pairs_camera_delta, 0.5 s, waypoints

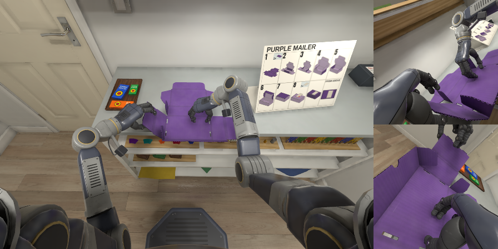R 65 -23 746, 0 57 82, -99 -10 7, 42, tips 16 18 124, 24 75 125, 6 75 125, -10 41 63, -21 40 57. L -154 -23 637, 36 10 93, -51 85 11, 48, tips 14 -14 124, 24 -78 126, 6 -78 125, -10 -40 66, -21 -39 60. Base. Head 0 55. Camera 1416, 0 -57 -82

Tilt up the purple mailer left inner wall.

R: position x=+1 y=+9 z=+9 rotation rx=-0.4 ry=-0.2 rz=+0.0 grip=-2 thumb thumb_x=-1 thumb_y=+2 thumb_z=+0 index index_x=+0 index_y=+1 index_z=+0 middle middle_x=+0 middle_y=-1 middle_z=+0 ring ring_x=+0 ring_y=+0 ring_z=+1 little little_x=+0 little_y=+0 little_z=+1 | L: position x=+72 y=-17 z=-19 rotation rx=-8.3 ry=-2.3 rz=+8.8 grip=-3 thumb thumb_x=+1 thumb_y=-3 thumb_z=+0 middle middle_x=+0 middle_y=+0 middle_z=+0 ring ring_x=+0 ring_y=+0 ring_z=+0 little little_x=+0 little_y=+0 little_z=+0
